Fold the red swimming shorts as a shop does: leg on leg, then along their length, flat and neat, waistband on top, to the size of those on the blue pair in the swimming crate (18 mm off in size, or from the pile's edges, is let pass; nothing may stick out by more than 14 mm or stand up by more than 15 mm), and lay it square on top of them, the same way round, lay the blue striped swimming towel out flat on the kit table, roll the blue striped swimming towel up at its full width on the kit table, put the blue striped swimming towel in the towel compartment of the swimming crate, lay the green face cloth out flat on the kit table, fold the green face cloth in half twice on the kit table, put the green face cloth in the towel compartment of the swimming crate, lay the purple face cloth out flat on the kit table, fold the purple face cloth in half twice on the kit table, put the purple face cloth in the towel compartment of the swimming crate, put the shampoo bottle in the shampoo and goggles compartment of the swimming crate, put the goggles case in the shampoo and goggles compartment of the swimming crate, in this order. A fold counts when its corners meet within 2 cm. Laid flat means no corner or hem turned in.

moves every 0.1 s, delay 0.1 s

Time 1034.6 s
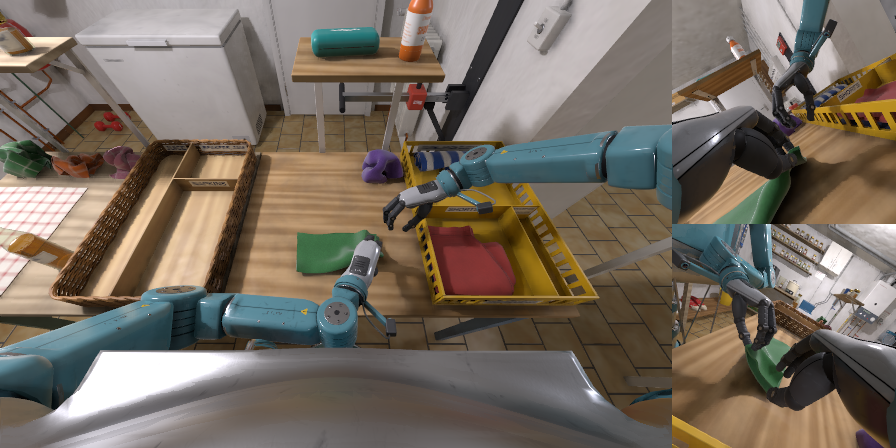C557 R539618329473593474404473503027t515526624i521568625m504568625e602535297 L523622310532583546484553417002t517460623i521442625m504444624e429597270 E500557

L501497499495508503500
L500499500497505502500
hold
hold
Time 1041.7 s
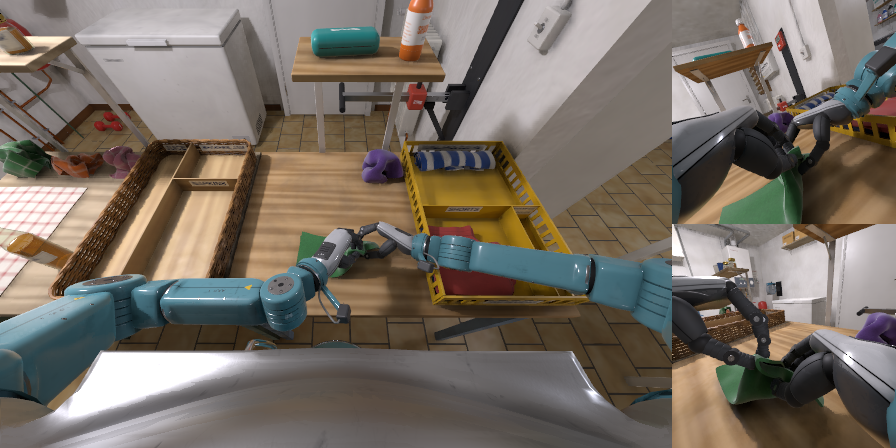C557 R514627316426564482462482591011t517538621i521561623m504565624e614569270 L510616310549582529480543412002t517460623i521442625m504444624e408589271 E500557

hold
Rt500505499i500496500m500497500
Rt500505499i500495499
Ri500495499m501498500
Rt500506499i500494499m501497500
Rt500507498
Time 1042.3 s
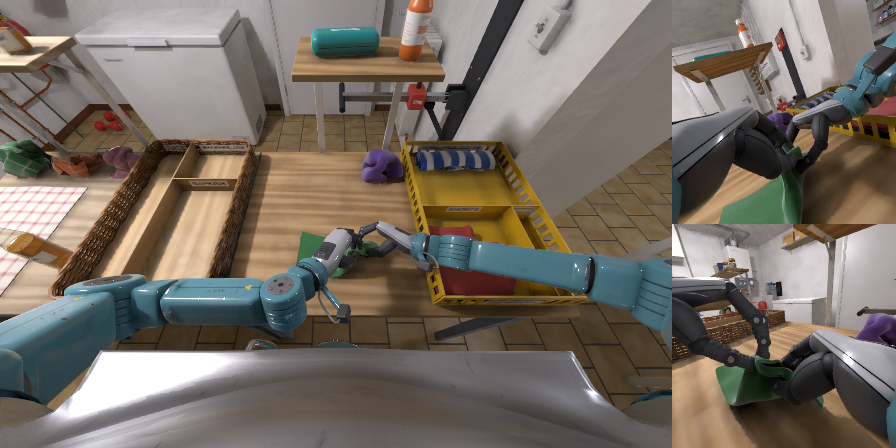C557 R514627316426564482462482591007t517539622i521559624m505561624e614569271 L510616310549582529480543412002t517460623i521442625m504444624e408589271 E500557

Rm500497500
Rt500508497i499493498m500497499
Rt500509497
Rm500497499
Ri500493498
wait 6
Lt499496499i499505499m500501500
L499500499t499501500i499502500m500498500
Lt499508502i500495501m500493501
Ri500493498 L499500498t499510502i500494501m500492501
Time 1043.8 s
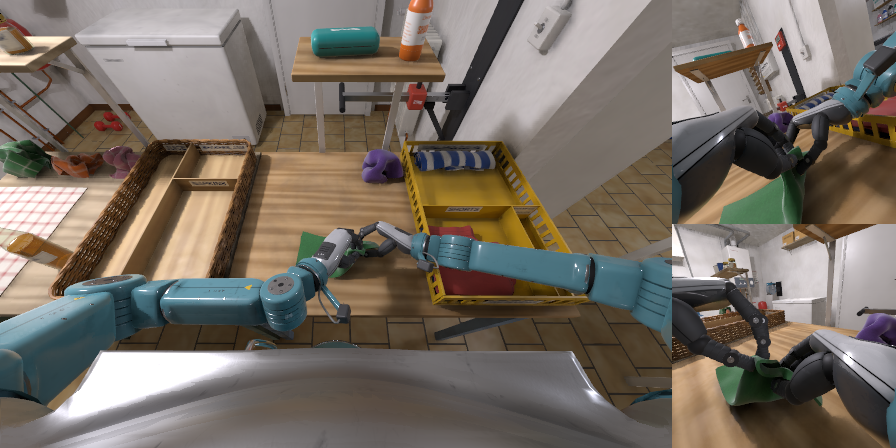C557 R514627316426564482462482591005t516538622i521558624m505559624e614569271 L510616309549582529480543412003t516461623i521442625m504444624e408589271 E500557

L497496498499501501500t499509501i500493500
Rt501510497 L493489498496503502500i500497500
Ri499492497 L489482499493505503500i500498500m500499500
Rm500497499 L486479499493506503500m500499500
